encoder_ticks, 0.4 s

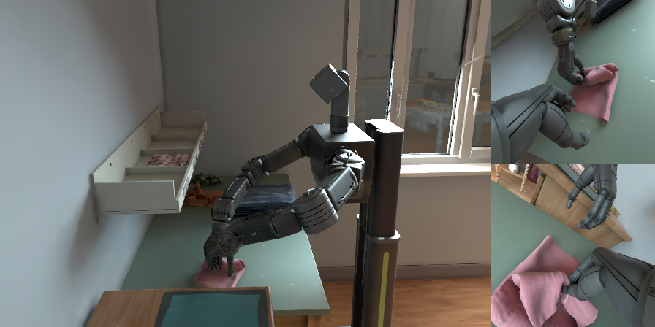R joints 61 14 -86 82 59 -46 5, 496 99 42, -1 0 -100, 42 91 0, 0, tips 11 28 105, 14 41 105, 4 41 106, -11 39 103, -24 40 92. L joints 92 65 -121 109 95 -27 -21, 470 229 94, 0 0 -100, -56 83 0, 50, tips 13 -8 104, 17 -71 105, 3 -71 105, -11 -71 102, -23 -73 92. Torso joints 718. Base. Camera 425 1480 867, -3 -95 -31, -100 3 -2
2737,2202,1070,2976,2725,1523,2100,0,11,28,105,14,41,105,4,41,106,-11,39,103,-24,40,92,3100,2788,674,3284,3133,1742,1803,50,13,-8,104,17,-71,105,3,-71,105,-11,-71,102,-23,-73,92,718,0,0,2048

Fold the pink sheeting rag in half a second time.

2719,2182,1068,2945,2688,1537,2130,0,14,51,97,16,29,100,4,35,103,-10,38,102,-23,40,92,3100,2788,674,3284,3133,1742,1803,50,13,-8,104,18,-70,105,3,-71,105,-11,-71,102,-23,-73,92,718,0,0,2048
